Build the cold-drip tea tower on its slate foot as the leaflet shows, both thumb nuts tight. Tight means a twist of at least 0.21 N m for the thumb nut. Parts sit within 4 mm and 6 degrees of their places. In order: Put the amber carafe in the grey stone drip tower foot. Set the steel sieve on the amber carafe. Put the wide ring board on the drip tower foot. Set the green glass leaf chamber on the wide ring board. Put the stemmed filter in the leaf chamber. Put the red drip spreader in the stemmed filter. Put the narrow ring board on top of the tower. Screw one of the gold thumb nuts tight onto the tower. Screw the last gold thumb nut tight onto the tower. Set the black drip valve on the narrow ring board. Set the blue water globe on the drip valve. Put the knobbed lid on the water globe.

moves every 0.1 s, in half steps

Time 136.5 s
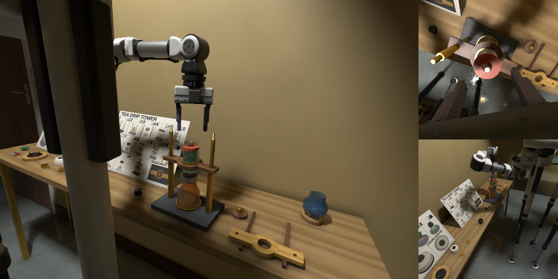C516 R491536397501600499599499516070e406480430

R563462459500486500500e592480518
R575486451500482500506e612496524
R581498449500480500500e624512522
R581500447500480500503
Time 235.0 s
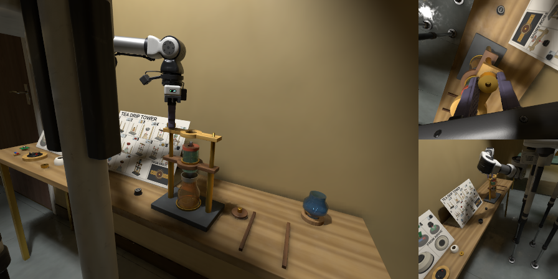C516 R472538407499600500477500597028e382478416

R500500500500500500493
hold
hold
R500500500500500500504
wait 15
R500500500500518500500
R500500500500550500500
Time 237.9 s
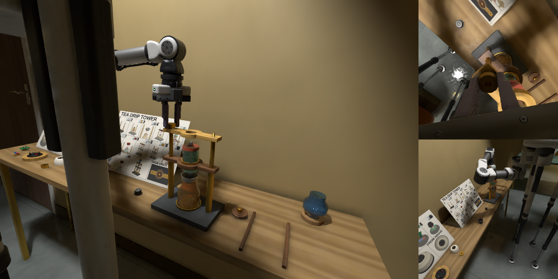C516 R472538407499600501586500550028e385496424

R500500500500582500500
R500500498500584500500
R500500498500584500500
R500500500500584500500
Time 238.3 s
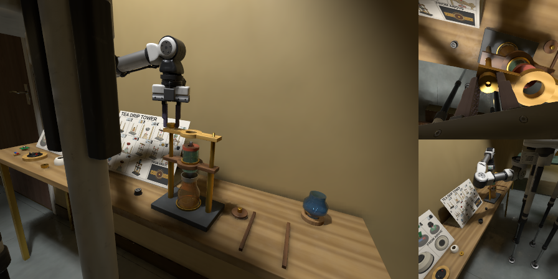C516 R472538407500600501600500493028e388504426

R500500500500584500500
R500500500500584500500
R500500500500584500500
R500500500500584500500
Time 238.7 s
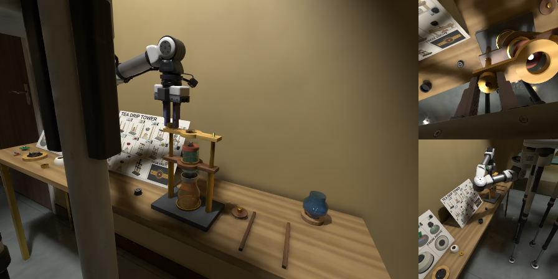C516 R472538407501600501578500438028e391512428

R500500500500584500500
R500500500500584500500
R500500500500582500500
R500500500500564500500
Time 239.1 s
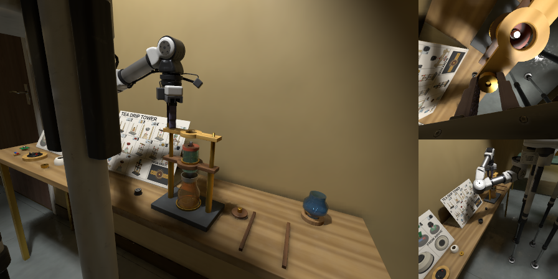C516 R472538407501600501531500405028e394520430

R500500500500534502500
hold
hold
R500500500500500500515e492488498
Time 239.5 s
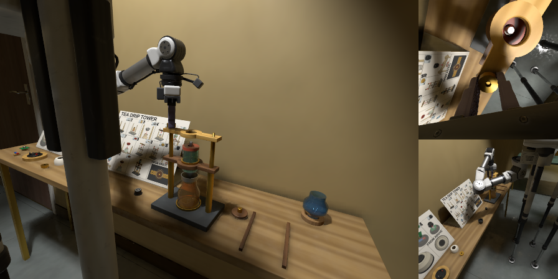C516 R472538407500600500523500403028e395521430

hold
hold
hold
hold
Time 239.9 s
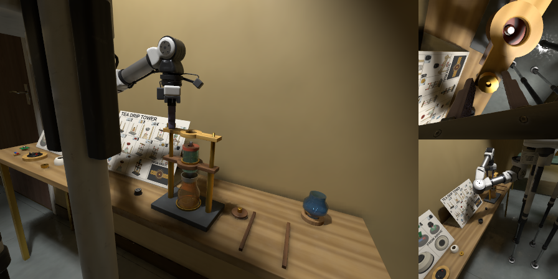C516 R472538407500600500523500403043e394520430

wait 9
R500500500500500500493
hold
hold
R500500500500500500504
hold
R500500500500500500493
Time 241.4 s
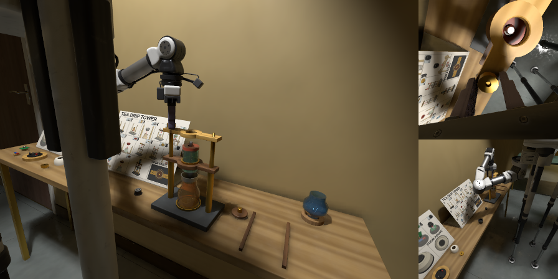C516 R472538407500600500523500403036e395520430

hold
hold
R500500500500500500493
hold
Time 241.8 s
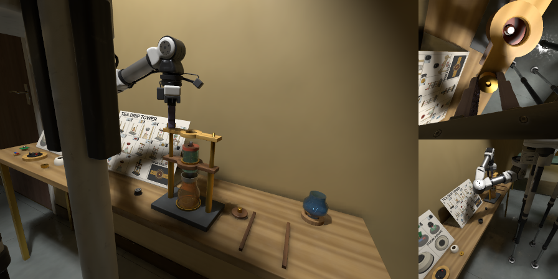C516 R472538407500600500523500403028e395520430

R500500500500500500493
R500500500500500500504
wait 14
R500500500500500500515
hold
hold
hold
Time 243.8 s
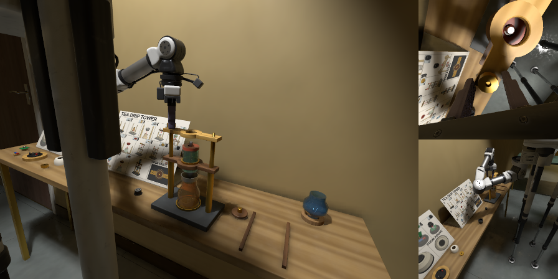C516 R472538407500600500523500403043e395520430

hold
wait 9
R500500500500486500500
R500500500500462500500
R500500500500442500500
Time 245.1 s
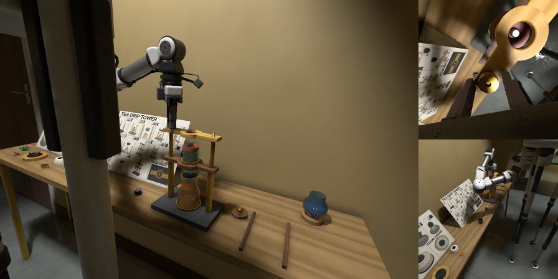C516 R472538407500600501539500408043e394518430

R500500500500436500500
R500500500500436500500
R500500500500436498500
R500500500500434498500
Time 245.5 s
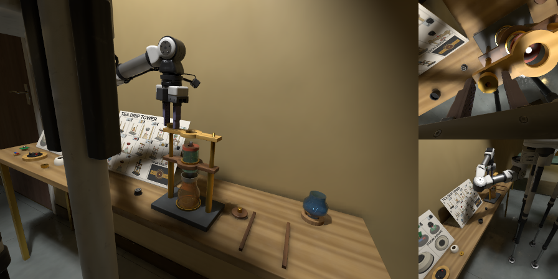C516 R472538407501600501576500435043e391513428

R500500500498434498500
R500500500498436500500
R500500500500436500500
R500500500500436500500
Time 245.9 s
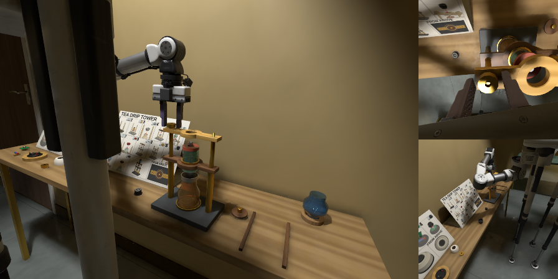C516 R472538407500600501597500477043e388507427

R500498500500436500500
R500498500500434500500
R500500500500434500500
R500500500500436498500
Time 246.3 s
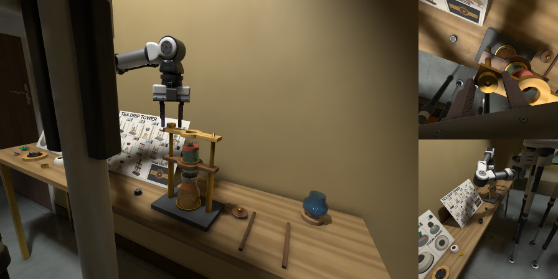C516 R472538407500600501597500523043e386500425

R500500500500436498500
R500500500500436498500
R500500498500436500500
R500500498500436500500
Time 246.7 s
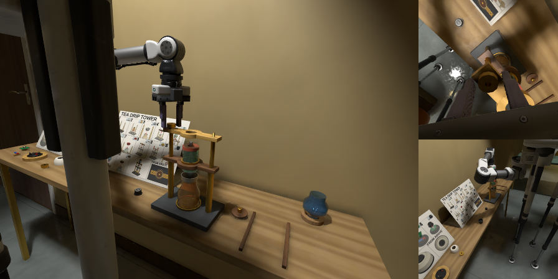C516 R472538407500600501577499564043e384494423

R500500500498436500500
R500500502498434498500
R500500502500434498500
R500500500500436500500
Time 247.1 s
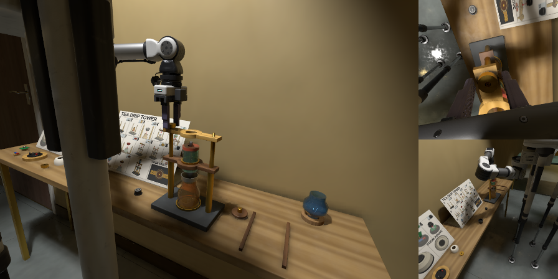C516 R472538408500600501540499592043e383488420

R498500500500436500500
R500500500500436500500
R500500500500436500500
R500500500500436500500
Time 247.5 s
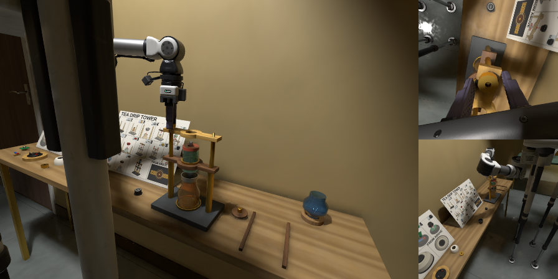C516 R472538407500600501495499600043e382480417

R500500500500448498500
R500498500500474498500
hold
R502500500500500500500
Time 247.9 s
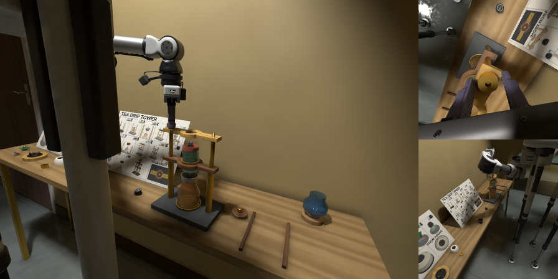C516 R472538407501600501477499597043e381477415

hold
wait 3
R500500500500500500493
hold
hold
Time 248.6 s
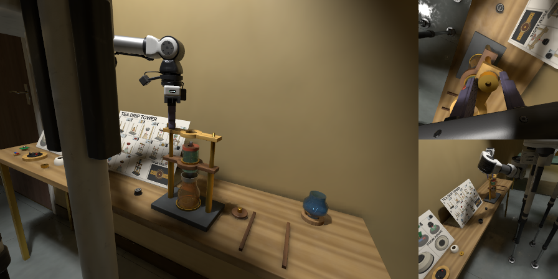C516 R472538407500600501477499597036e382477415

R500500500500500500493
hold
R500500500500500500493
hold
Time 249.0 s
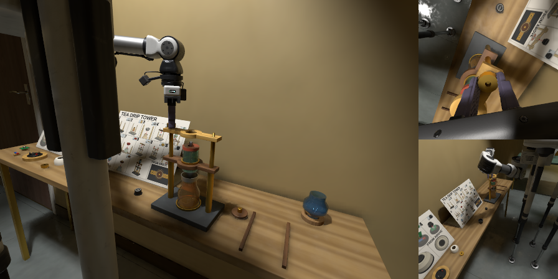C516 R472538407500600501477499597028e382477415

hold
hold
R500500500500500500493
R500500500500500500504
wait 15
R500500500500508500500
R500500500500520500500
R500500500500528500500
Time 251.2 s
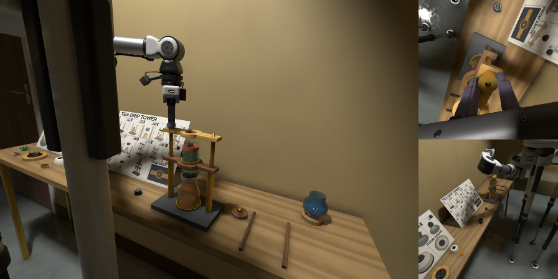C516 R472538407501600501486499599028e382478415

R500500500500532500500
R500500500500532500500
R500500500500532500500
R500500500500532500500
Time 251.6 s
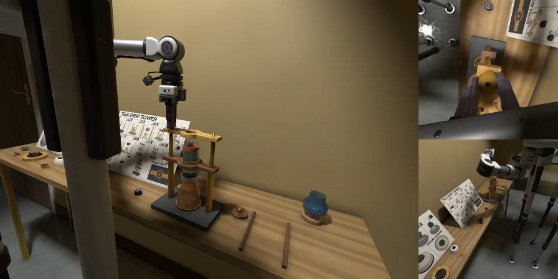C516 R472538407501600501509499600028e382481417

R500500500500534500500
R500500500500534500500
R500500500500532500500
R500500500500532500500
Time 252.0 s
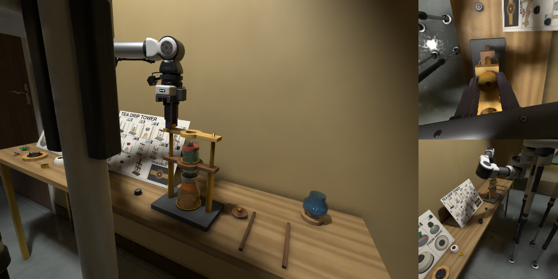C516 R472538407501600500532499595028e382485419

R500500500500532500500
R500500500502532500500
R500500500502532502500
R500500500500532502500
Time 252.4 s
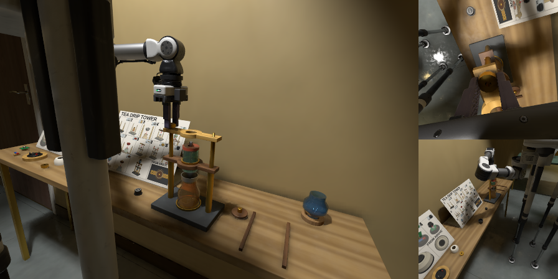C516 R472538407500600501553499585028e383488420

R500500500500532500500
R500500500500532500500
R500500500500532500500
R500500500500526500500
